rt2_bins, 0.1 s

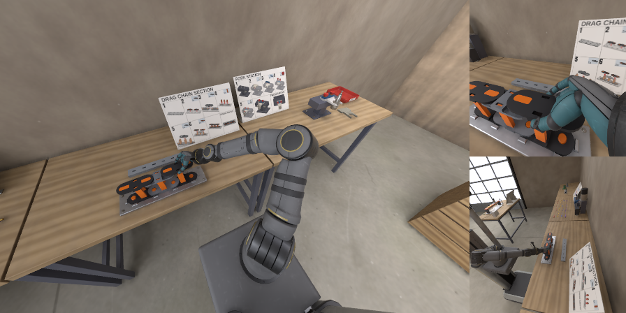R 516 166 121, -1 72 -69, 100 2 0, 34, tips 12 7 104, 13 70 105, 5 38 53. Base. Head -26 49. Camera 10 124 686, 60 -29 -75, -44 -90 0

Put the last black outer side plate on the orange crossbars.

0 128 127 128 128 128 128 195 128 128 128 128 128 128 128 128 128 128 128 128 128 128
